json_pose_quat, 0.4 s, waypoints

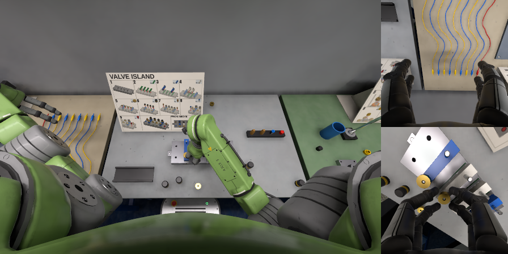R 311 -33 84, 0 0 -100, 71 -70 0, 18, tips 19 -17 147, 18 17 147, -18 16 146, -18 -16 147. L 402 576 251, 0 0 -100, 0 100 0, 126, tips 18 74 147, 18 -74 147, -18 -74 147, -18 74 147. Base. Head 0 62. Camera 96 2 748, 47 0 -88, 0 -100 0
{"right": {"position": [0.311, -0.033, 0.084], "rotation": [0.000, 0.922, 0.387, -0.002], "gripper": 0.018, "thumb": [0.019, -0.017, 0.147], "index": [0.018, 0.017, 0.147], "middle": [-0.018, 0.016, 0.146], "ring": [-0.018, -0.016, 0.147]}, "left": {"position": [0.402, 0.576, 0.251], "rotation": [0.001, 0.000, -1.000, 0.000], "gripper": 0.126, "thumb": [0.018, 0.074, 0.147], "index": [0.018, -0.074, 0.147], "middle": [-0.018, -0.074, 0.147], "ring": [-0.018, 0.074, 0.147]}, "base": [0.000, 0.000, 0.000], "head": [0.001, 1.082]}

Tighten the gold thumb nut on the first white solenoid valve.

{"right": {"rotation": [-0.001, 0.880, 0.475, -0.003], "gripper": 0.017, "index": [0.018, 0.017, 0.146], "middle": [-0.018, 0.017, 0.146], "ring": [-0.018, -0.017, 0.146]}, "left": {"position": [0.402, 0.576, 0.252], "rotation": [0.000, 0.000, -1.000, -0.001]}, "head": [0.000, 1.081]}
